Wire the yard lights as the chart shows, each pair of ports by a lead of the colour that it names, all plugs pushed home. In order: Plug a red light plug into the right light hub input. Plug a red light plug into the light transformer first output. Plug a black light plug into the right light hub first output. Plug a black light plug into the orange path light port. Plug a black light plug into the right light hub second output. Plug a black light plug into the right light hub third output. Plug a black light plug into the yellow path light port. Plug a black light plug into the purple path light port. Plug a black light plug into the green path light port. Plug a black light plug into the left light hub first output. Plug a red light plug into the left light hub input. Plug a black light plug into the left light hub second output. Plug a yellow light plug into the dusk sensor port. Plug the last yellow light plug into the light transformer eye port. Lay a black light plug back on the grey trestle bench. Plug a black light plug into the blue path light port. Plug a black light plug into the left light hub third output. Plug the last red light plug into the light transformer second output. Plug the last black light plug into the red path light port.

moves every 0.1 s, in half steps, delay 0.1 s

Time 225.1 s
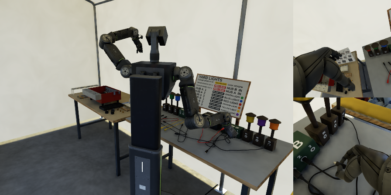C516 R659673584509583555564538433003t515525591i516544593m506537553r492536547l482535543e575621533 L484525714500600500462500408081t513510603i518411604m503410605r489410602l476412586e422502644

R555518541505522509500t500507496i503489492
R550514539504514505500t500509496i503488492
R544512534t500510495i503487491
R534508527t500511495i503486490
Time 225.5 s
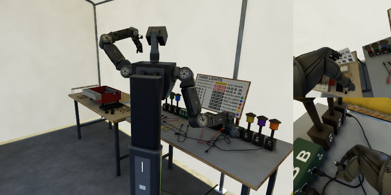C516 R669676592511582557553543427003t515525591i516544593m506537553r492536547l482535543e585625547 L485525714500600500462500408081t513510603i518411604m503410605r489410602l476412586e422502644

R525504519
R514502512
hold
hold
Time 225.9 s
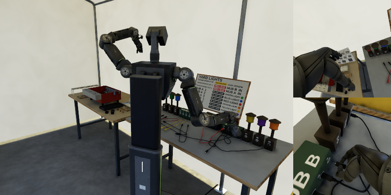C516 R672677595512582557553543427003t515525591i516544593m506537553r492536547l482535543e588625550 L484525714500600500462500408081t513510603i518411604m503410605r489410602l476412586e421502644

R499498498
hold
hold
hold
hold
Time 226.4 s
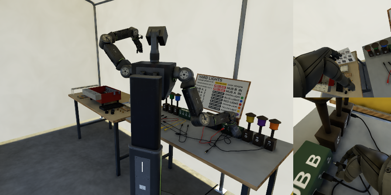C516 R672677595512582557553543427003t515525591i516544593m506537553r492536547l482535543e589625550 L484525714500600500462500408081t513510603i518411604m503410605r489410602l476412586e421502644

hold
R499500496
hold
hold
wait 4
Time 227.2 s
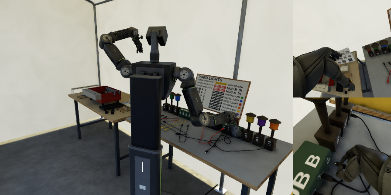C516 R672677595512582557553543427003t515526591i516544593m506537553r492536547l482535543e588625550 L484525714500600500462500408081t513510603i518411604m503410605r489410602l476412586e421502644

hold
hold
hold
hold
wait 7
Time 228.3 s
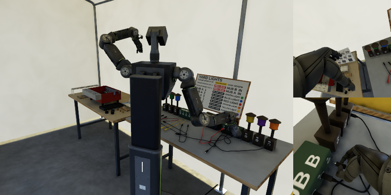C516 R672677595512582557553543427002t515526591i516544593m506537553r492536547l482535543e588625550 L484525714500600500462500408081t513510603i518411604m503410605r489410602l476412586e421502644

hold
hold
Rt501510496i503485489
hold
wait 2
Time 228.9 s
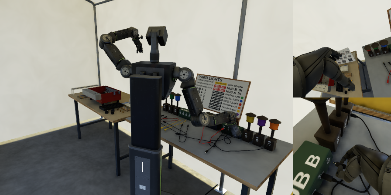C516 R672677595512582557553543427002t515526591i516544593m506537553r492536547l482535543e588625550 L484525714500600500462500408081t513510603i518411604m503410605r489410602l476412586e421502644

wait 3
R501496502501504497500
R503494503503506497500
R504494505505508494500
R504494505506508494500
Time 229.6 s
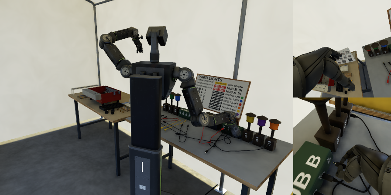C516 R673677596514581557552543426002t515526591i516544593m506537553r492536547l482535543e588625551 L484525714500600500462500408081t513510603i518411604m503410605r489410602l476412586e421502644

R503494503
hold
hold
hold
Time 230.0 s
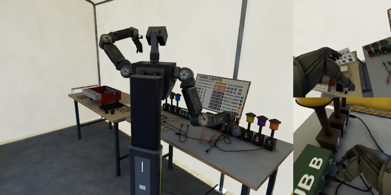C516 R673676596518579559551544426002t515526591i516544593m506537553r492536547l482535543e587626551 L484525714500600500462500408081t513510603i518411604m503410605r489410602l476412586e421502644

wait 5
Rt501509496i504485487
hold
hold
hold
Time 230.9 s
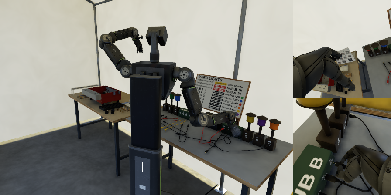C516 R673676596518579559551544426002t515526591i516544593m506537553r492536547l482535543e587626551 L484525714500600500462500408081t513510603i518411604m503410605r489410602l476412586e421502644

hold
R503498501
hold
R503498503
R505500503
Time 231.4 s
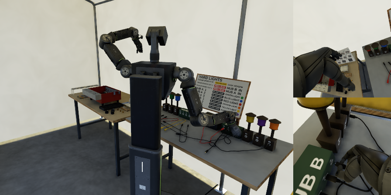C516 R674676597518579559551544426002t515526590i516544593m506537553r492536547l482535543e587625551 L484525714500600500462500408081t513510603i518411604m503410605r489410602l476412586e421502644

R505500503
R505500503
R504498501
R505498503
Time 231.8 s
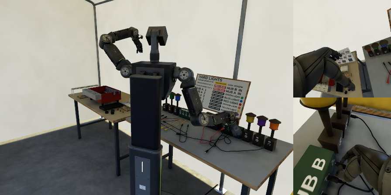C516 R675676597518579559551544426002t515526590i516544593m506537553r492536547l482535543e588625552 L484525714500600500462500408081t513510603i518411604m503410605r489410602l476412586e421502644

R506498505
R508498504
R508498504
R508498504
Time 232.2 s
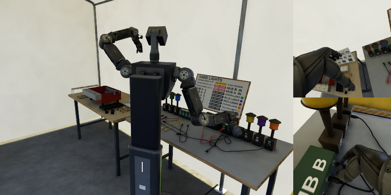C516 R675676598517579558551544426003t515526590i516544593m506537553r492536547l482535543e589625553 L484525714500600500462500408081t513510603i518411604m503410605r489410602l476412586e422502644

R506498506
R506496506
R507498508
R507498508
